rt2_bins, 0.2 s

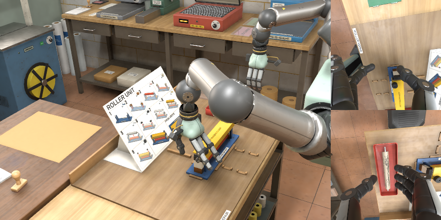R 431 -333 1060, 0 0 -100, 0 100 0, 39, tips 0 -29 145, 23 28 147, 0 27 147, -23 28 146. L 448 281 1064, 0 0 -100, 98 -22 0, 50, tips 0 34 144, 23 -100 132, 0 -33 146, -23 -102 129. Base. Camera -54 1201 1825, 47 -73 -49, -86 -51 -5

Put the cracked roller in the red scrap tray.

1 128 128 128 128 128 128 176 128 128 128 128 128 128 128 128 128 128 128 128 128 128 128 128 128 128 154 128 128 128 128 128 128 128 128 128 128 128 128 128 128 128
